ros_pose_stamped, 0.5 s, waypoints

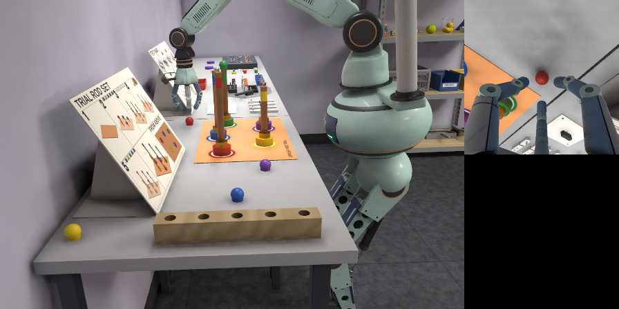R 557 -168 65, -1 0 -100, 17 -98 -1, 48, tips 0 -32 147, 27 16 147, -27 16 147. Base. Camera 391 1320 433, 1 -94 -35, -100 1 -4
pose: {position: {x: 0.5574, y: -0.1678, z: 0.0654}, orientation: {x: -0.996, y: -0.087, z: 0.004, w: 0.003}}
gripper: {position: 0.0476}
thumb: {thumb_x: 0.0000, thumb_y: -0.0321, thumb_z: 0.1468}
index: {index_x: 0.0273, index_y: 0.0156, index_z: 0.1469}
middle: {middle_x: -0.0274, middle_y: 0.0163, middle_z: 0.1468}
base: {forward: 0.0000, left: 0.0000, turn_left: 0.000}

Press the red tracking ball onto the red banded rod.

pose: {position: {x: 0.5575, y: -0.1672, z: 0.0562}, orientation: {x: -0.996, y: -0.087, z: 0.002, w: 0.002}}
gripper: {position: 0.0475}
thumb: {thumb_x: 0.0000, thumb_y: -0.0316, thumb_z: 0.1470}
index: {index_x: 0.0274, index_y: 0.0155, index_z: 0.1469}
middle: {middle_x: -0.0275, middle_y: 0.0164, middle_z: 0.1468}
base: {forward: -0.0002, left: 0.0000, turn_left: 0.000}
